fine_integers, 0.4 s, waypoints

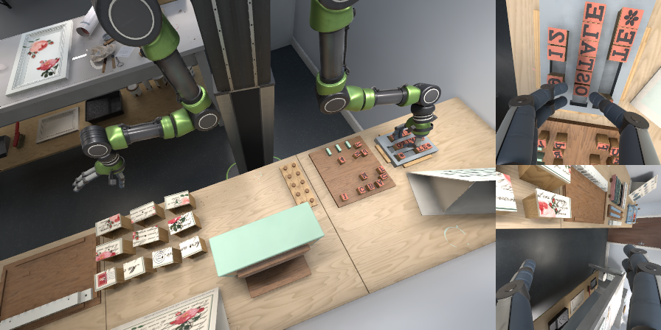R 217 -594 1083, 26 -72 -65, 22 -61 76, 126, tips 0 -75 146, 12 74 147, -12 74 147. L 170 650 920, -5 0 -100, 97 24 -5, 31, tips 0 25 145, 12 -24 146, -12 -24 147. Base. Camera 611 -22 1799, -46 -2 -89, 15 98 -10
21750,-59397,108310,22446,3942,1855,12610,0,-7487,14558,1151,7369,14672,-1152,7369,14672,16971,65019,91993,-19096,-24368,472,3137,0,2486,14508,1152,-2370,14614,-1151,-2352,14652,0,0,0

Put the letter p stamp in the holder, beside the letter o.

21746,-59500,108253,22464,3945,1856,12610,0,-7483,14560,1152,7360,14675,-1151,7360,14675,17763,50145,91632,-19373,-24482,466,3195,0,2462,14500,1151,-2382,14608,-1151,-2345,14645,0,5,0
